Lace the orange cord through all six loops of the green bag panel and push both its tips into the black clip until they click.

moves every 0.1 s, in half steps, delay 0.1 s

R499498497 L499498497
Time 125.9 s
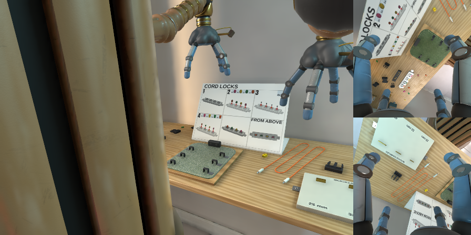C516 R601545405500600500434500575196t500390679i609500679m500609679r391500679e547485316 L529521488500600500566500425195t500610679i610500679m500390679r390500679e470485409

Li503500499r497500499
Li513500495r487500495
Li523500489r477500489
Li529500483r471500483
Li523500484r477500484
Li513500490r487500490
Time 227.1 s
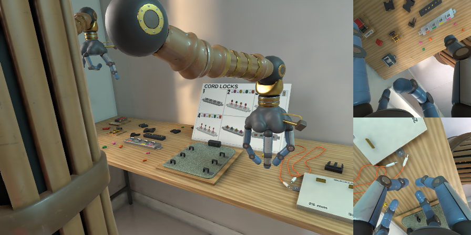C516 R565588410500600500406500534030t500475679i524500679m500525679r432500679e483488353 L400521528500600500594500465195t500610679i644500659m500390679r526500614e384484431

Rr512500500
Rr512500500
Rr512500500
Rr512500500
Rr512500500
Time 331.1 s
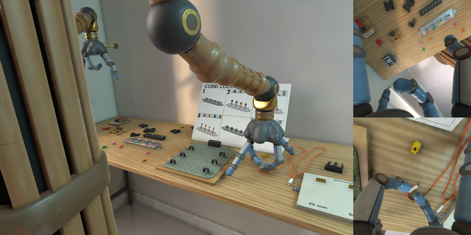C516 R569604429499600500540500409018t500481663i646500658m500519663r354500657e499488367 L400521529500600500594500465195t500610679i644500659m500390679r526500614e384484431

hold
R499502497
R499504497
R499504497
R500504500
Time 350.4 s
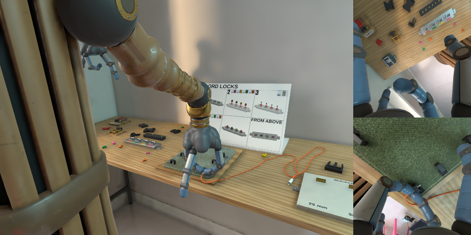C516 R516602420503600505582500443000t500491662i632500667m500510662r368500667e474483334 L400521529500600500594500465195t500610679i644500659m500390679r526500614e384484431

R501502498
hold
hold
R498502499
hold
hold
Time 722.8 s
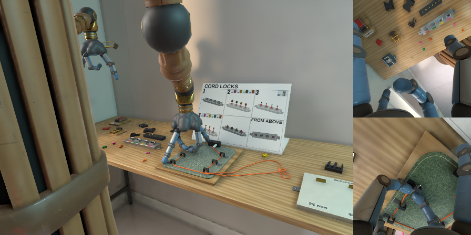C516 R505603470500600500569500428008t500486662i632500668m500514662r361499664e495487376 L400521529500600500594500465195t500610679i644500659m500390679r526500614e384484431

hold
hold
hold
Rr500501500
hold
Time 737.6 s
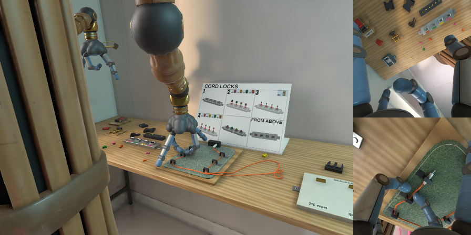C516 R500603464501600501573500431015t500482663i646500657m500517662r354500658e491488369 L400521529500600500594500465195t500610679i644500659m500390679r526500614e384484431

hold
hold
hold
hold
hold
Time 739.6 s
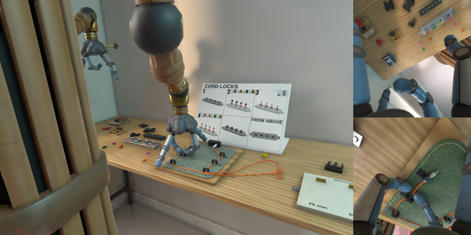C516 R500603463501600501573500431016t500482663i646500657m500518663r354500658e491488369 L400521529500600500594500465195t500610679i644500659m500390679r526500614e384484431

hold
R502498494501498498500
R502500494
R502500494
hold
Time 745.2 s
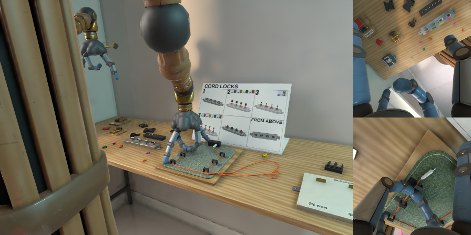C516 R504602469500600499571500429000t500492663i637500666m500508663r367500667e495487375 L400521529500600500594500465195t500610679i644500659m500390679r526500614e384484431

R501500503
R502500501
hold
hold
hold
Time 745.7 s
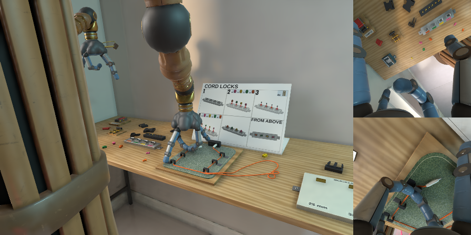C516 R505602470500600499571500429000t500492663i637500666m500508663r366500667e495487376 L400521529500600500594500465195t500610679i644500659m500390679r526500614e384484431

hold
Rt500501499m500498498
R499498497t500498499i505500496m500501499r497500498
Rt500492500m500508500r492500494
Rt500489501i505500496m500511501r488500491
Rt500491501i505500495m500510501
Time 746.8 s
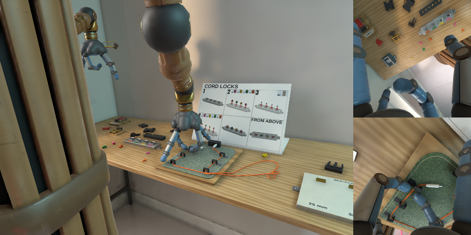C516 R505602470500600500571500429019t500481663i641500662m500519663r354500658e495487376 L400521529500600500594500465195t500610679i644500659m500390679r526500614e384484431

Ri503500497
Ri503500497
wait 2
R501496498
R501490498i506500495
R500484496
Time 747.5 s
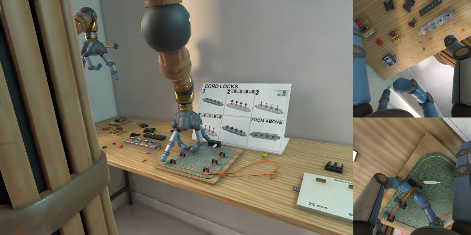C516 R505602470500600500571500429020t500481663i637500665m500520663r354500658e495487376 L400521529500600500594500465195t500610679i644500659m500390679r526500614e384484431

R500480496
R501482498503488499500i505500496
R502482501503476499500i505500496
R503482499500470500500i505500496
R504484501498466499500i504500496
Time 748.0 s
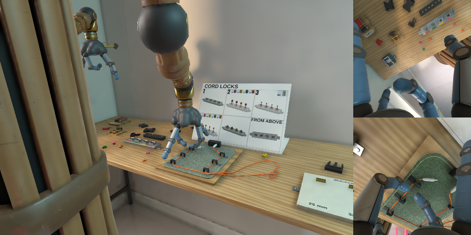C516 R505597470500600501577500436020t500481663i642500661m500520663r354500658e494487373 L400521528500600500594500465195t500610679i644500659m500390679r526500614e384484431

R504490501498466499500
R504492501500466500500
R504496500500466500500
R504498500500466500500
R504496501500466500500
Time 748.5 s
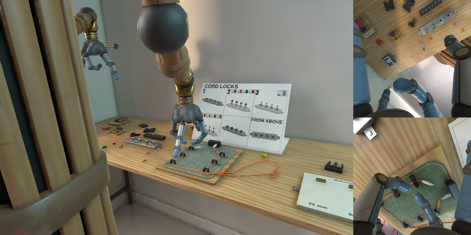C516 R506595470500600500594500465020t500481663i646500658m500520663r354500658e494487373 L400521529500600500594500465195t500610679i644500659m500390679r526500614e384484431

R504496501500466500500
R504496501500468500500
R504498500500468500500
R504498500500466500500
R504496501500466500500
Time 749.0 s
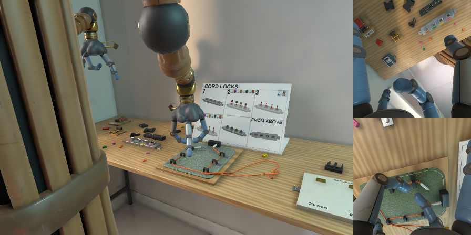C516 R507594471500600500600500497020t500481663i646500658m500520663r354500658e494487374 L400521529500600500594500465195t500610679i644500659m500390679r526500614e384484431

R504496501500466500500
R504496500500466500500
R504496500500466500500
R506496500500466500500
R506496500500468500500
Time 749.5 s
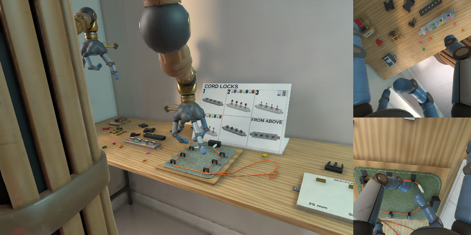C516 R508593472500600500595500531020t500481663i646500658m500520663r354500658e495487374 L400521529500600500594500465195t500610679i644500659m500390679r526500614e384484431

R504496501500468500500
R504498501500466500500
R506500502500466500500
R506500502501466498500
R506500502499466497500
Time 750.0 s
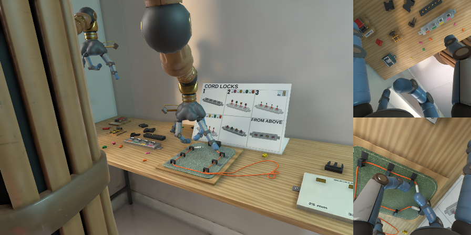C516 R509593473500600500580500560020t500481663i646500657m500520663r354500658e496487375 L400521529500600500594500465195t500610679i644500659m500390679r526500614e384484431

R504500500499466497500
R504500501498466499500
R504502501498468499500
R506500502501468498500
R506500500501466498500
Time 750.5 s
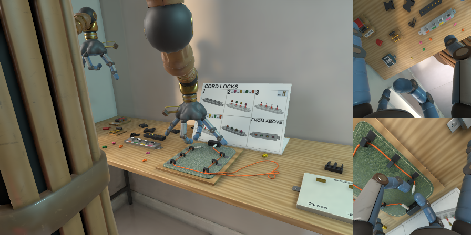C516 R511594474502600499556500583020t500481663i646500657m500520663r354500658e497487377 L400521529500600500594500465195t500610679i644500659m500390679r526500614e384484431

R504500500498466499500
R504500501498466499500
R504500501501466498500
R506502502501466498500
R504502501498468499500
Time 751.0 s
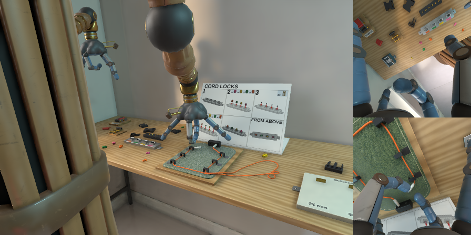C516 R512594475503600500526499597020t500481663i646500657m500520663r354500658e497487378 L400521529500600500594500465195t500610679i644500659m500390679r526500614e384484431

R504502501498468499500
R504504500501466498500
R504508500501466498500
R503508499501468498500
R503506499501474498500
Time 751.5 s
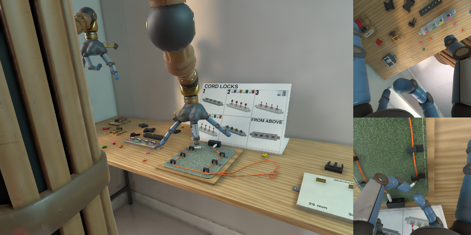C516 R513596476505600500493500600020t500481663i646500657m500520663r354500658e498486379 L400521529500600500594500465195t500610679i644500659m500390679r526500614e384484431

R503504499501482498500
R503500499501490498500
hold
hold
hold
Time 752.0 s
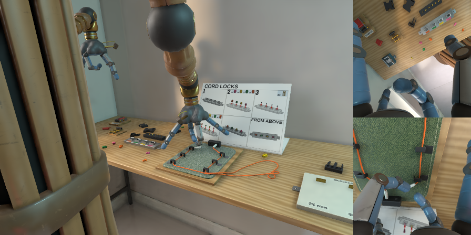C516 R514597476506600501478500597020t500481663i646500657m500520663r354500658e498486379 L400521529500600500594500465195t500610679i644500659m500390679r526500614e384484431

R501502498500504500500
R501504498499508502500
R503506499499510502500
R505506498502514501500
R503508497502514501500
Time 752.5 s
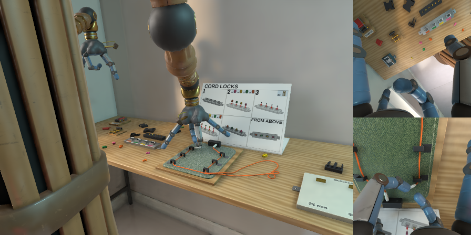C516 R514598476505600501484500599020t500481663i646500657m500520663r354500658e499486380 L400521529500600500594500465195t500610679i644500659m500390679r526500614e384484431

R503508499499514502500e516496513
R503508499500512500500
R505508498500510500500
R499506497
R501502498502504501500
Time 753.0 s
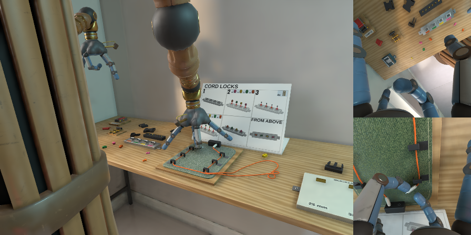C516 R515601476505600500496500600020t500481663i646500657m500520663r354500658e500486382 L400521529500600500594500465195t500610679i644500659m500390679r526500614e384484431

hold
R499500497
hold
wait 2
R499500497
R497502497
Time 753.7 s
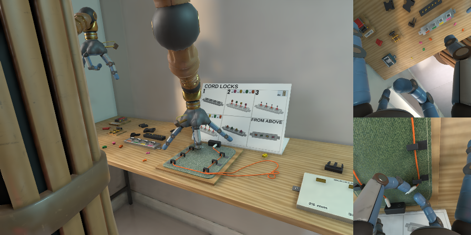C516 R515601476505600501497499600020t500481663i646500657m500520663r354500658e500486382 L400521529500600500594500465195t500610679i644500659m500390679r526500614e384484431

R496504499
R498504499500502500500
R498502499
R498502499
hold
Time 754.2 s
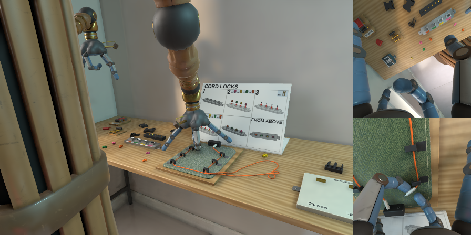C516 R514602476505600500498500600020t500481663i646500657m500520663r354500658e501486382 L400521529500600500594500465195t500610679i644500659m500390679r526500614e384484431

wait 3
R500500496
hold
R501500496500502500500
R502500494
hold
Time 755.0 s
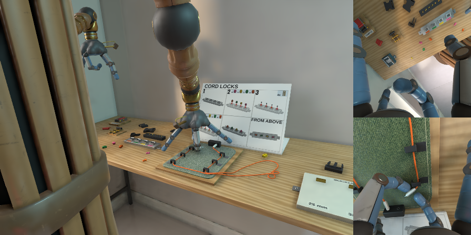C516 R514603476505600500498500600020t500481663i646500657m500520663r354500658e501486382 L400521529500600500594500465195t500610679i644500659m500390679r526500614e384484431

hold
Rt500499500
hold
Rt500503500m500497500
Rt500505500m500495500
hold
Rt500505500m500495500
Rt500505500m500495500
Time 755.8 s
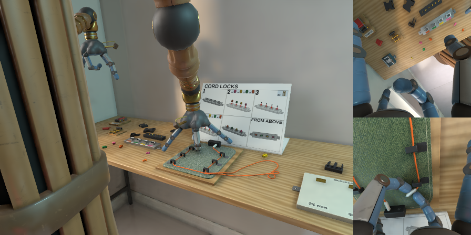C516 R514603476505600500499500600012t500485663i646500657m500516663r354500658e501486382 L400521529500600500594500465195t500610679i644500659m500390679r526500614e384484431

Rt500505500m500495500
Rt500505500m500495500
Rt500500499m500499499
R499500497t500501498i496500503m500497497r502500502
Ri494500505r505500504
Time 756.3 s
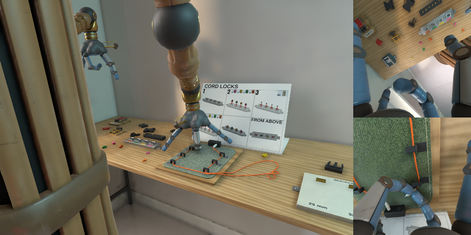C516 R514603476505600500499500600002t500490663i646500657m500511664r354500658e500486382 L400521529500600500594500465195t500610679i644500659m500390679r526500614e384484431

Rt500503499i494500505m500497498r506500505
Ri495500504
Ri494500505r506500504
Ri494500505r506500504
Ri494500504r506500504
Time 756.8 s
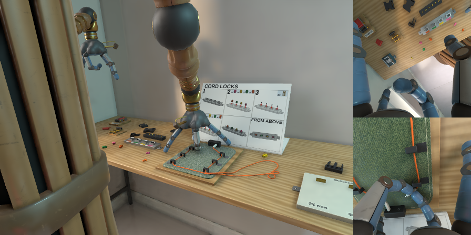C516 R514603476505600500499500600001t500490663i638500664m500511662r361500664e500486382 L400521529500600500594500465195t500610679i644500659m500390679r526500614e384484431

Rr504500503
hold
hold
R501498498
R501496498
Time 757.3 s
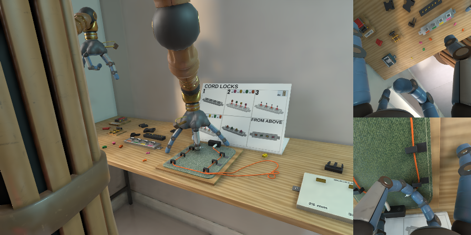C516 R514603476505600500499500600001t500490663i632500668m500511662r368500668e500486382 L400521529500600500594500465195t500610679i644500659m500390679r526500614e384484431

R501494498
R501494498
R503492499
R503492499
R501492496500496500500
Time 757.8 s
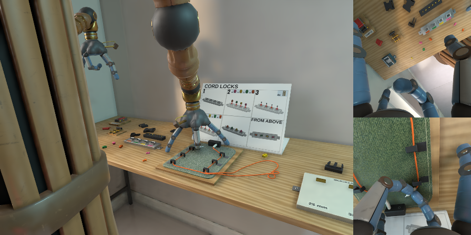C516 R515602476505600500499500600000t500491663i632500668m500511662r368500668e500486382 L400521529500600500594500465195t500610679i644500659m500390679r526500614e384484431

R501492496500494500500
R501492496500494500500
R501490498500494500500
R501492498500494500500
R503492497500496500500
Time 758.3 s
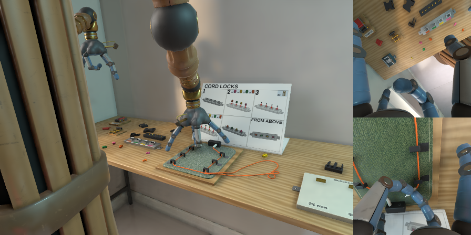C516 R515600475504600501494500600000t500491663i632500668m500511662r368500668e500486380 L400521529500600500594500465195t500610679i644500659m500390679r526500614e384484431

R501492496500496500500
R501492496500494500500
R501494496
R501496498501496498500
hold
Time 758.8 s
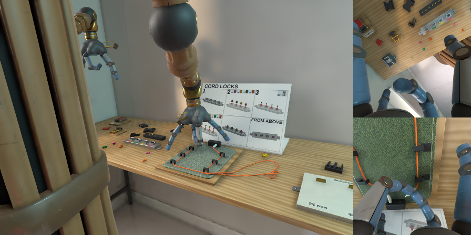C516 R515598475504600501489500599000t500491663i632500668m500511662r368500668e499486379 L400521529500600500594500465195t500610679i644500659m500390679r526500614e384484431

R499498497500500500500
hold
hold
R501496498500496500500
R501494498500492500500
R500492496500488500500
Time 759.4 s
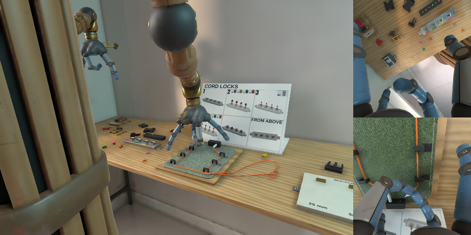C516 R515598475505600501488500599000t500491663i632500668m500511662r368500668e499486379 L400521529500600500594500465195t500610679i644500659m500390679r526500614e384484431

R500492496500484500500
R501490496500482500500
R501490496500484500500
R501492496501484498500
R501492496501482498500
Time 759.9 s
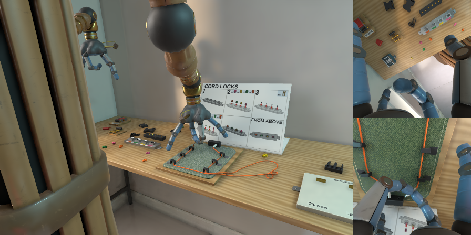C516 R515596475505600501473500596000t500491663i632500668m500511662r368500668e498487377 L400521529500600500594500465195t500610679i644500659m500390679r526500614e384484431

R501492496500482500500
R500492496500482500500
R500494496500480500500
R500496496500480500500
R501496496500480500500
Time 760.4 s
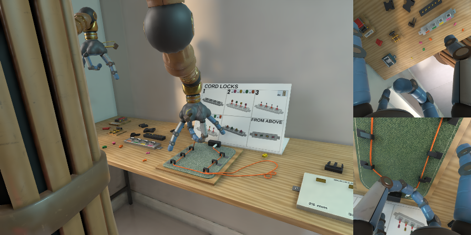C516 R515594474505600503456500590000t500491663i632500668m500511662r368500668e497487375 L400521529500600500594500465195t500610679i644500659m500390679r526500614e384484431

R501496496500480500500
R500494496500480500500
R500494496501478498500
R501496496501478498500
R500496496500480500500
